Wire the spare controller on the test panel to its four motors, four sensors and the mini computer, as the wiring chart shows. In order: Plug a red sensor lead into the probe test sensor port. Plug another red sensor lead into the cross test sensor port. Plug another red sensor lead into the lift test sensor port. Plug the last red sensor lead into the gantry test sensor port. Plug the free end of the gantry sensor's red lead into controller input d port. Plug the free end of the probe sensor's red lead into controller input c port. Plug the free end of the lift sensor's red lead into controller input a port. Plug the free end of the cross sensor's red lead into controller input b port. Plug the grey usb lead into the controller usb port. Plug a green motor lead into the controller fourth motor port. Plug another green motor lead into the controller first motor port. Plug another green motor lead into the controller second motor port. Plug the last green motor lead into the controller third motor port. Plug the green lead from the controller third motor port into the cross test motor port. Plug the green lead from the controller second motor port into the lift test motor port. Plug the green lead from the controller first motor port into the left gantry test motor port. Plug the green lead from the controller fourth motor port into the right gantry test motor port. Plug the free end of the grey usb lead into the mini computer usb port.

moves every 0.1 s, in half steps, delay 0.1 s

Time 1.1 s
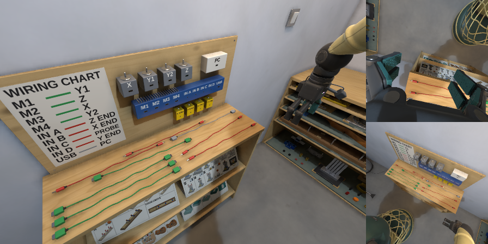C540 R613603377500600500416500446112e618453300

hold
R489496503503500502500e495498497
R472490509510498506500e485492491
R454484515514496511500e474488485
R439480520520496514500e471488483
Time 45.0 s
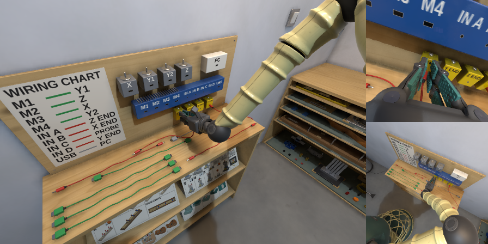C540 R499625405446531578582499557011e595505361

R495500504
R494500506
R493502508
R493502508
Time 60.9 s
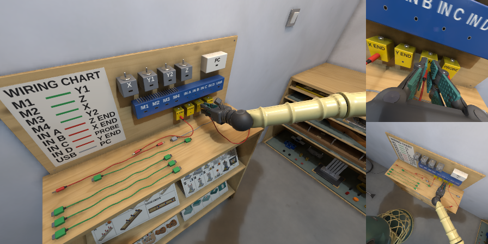C540 R526625422449530580584499554011e668570353

R493500508
R493500508
R492500509
R491500511
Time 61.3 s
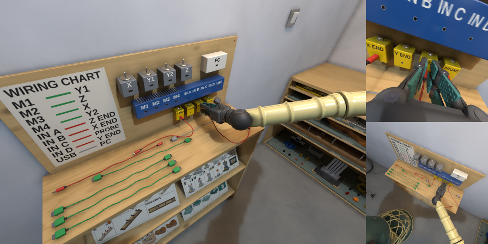C540 R526625422449531580584499554011e667570353

R490500513
R490500513
R491500511
R491498511
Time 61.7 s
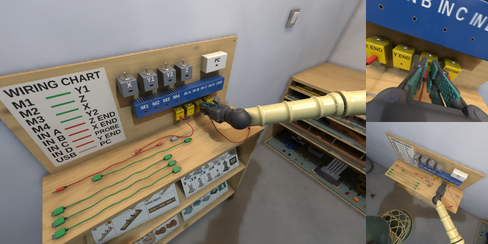C540 R525625423449532580584499554011e667570354

hold
hold
R494500510
R496500507
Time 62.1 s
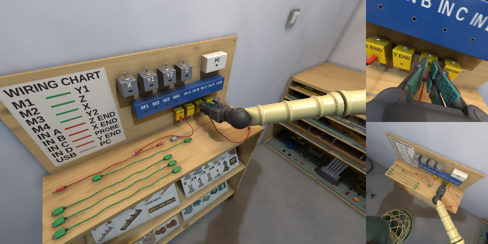C540 R525625423449532580584499554011e667570354

R498500503
R500500500
R501498498
R500498496
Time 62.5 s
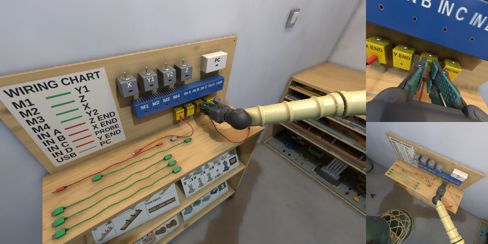C540 R525625423449530580584499554011e667570353

R500498496
hold
hold
R502498497500500500521
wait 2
